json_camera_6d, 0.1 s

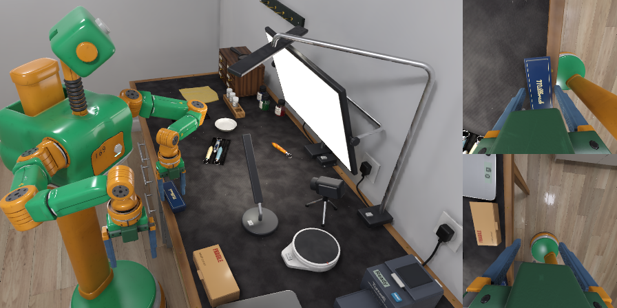R -227 240 879, -4 80 59, -95 16 -28, 80. L -197 135 1269, -3 80 60, -90 25 -37, 61. Camera 902, 4 -80 -60
{"right": {"position": [-0.227, 0.240, 0.879], "rotation": [0.323, 0.572, -0.754, -0.945, 0.161, -0.283], "gripper": 0.080}, "left": {"position": [-0.197, 0.135, 1.269], "rotation": [0.445, 0.548, -0.709, -0.895, 0.246, -0.372], "gripper": 0.061}}

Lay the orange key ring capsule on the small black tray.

{"right": {"position": [-0.227, 0.240, 0.879], "rotation": [0.323, 0.572, -0.754, -0.945, 0.160, -0.284], "gripper": 0.080}, "left": {"position": [-0.188, 0.116, 1.264], "rotation": [0.453, 0.530, -0.717, -0.891, 0.296, -0.344], "gripper": 0.061}}
